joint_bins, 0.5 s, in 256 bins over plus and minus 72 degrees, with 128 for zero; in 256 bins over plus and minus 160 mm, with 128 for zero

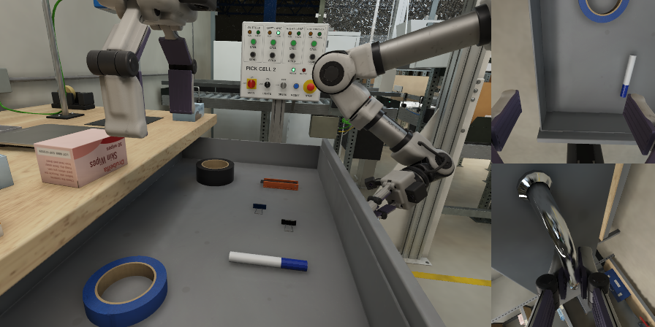R joints 76 21 133 124 -105 -118, 340 -197 46, 75 55 -38, -46 1 -89, 10. L joints 131 -18 75 14 -55 5, 640 98 276, 0 0 -100, 0 -100 0, 96. Torso joints 680. Camera 536 323 325, 11 -94 -33, -99 -13 4

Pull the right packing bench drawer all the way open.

128 127 128 129 128 129 70 127 128 126 127 127 129 255 128
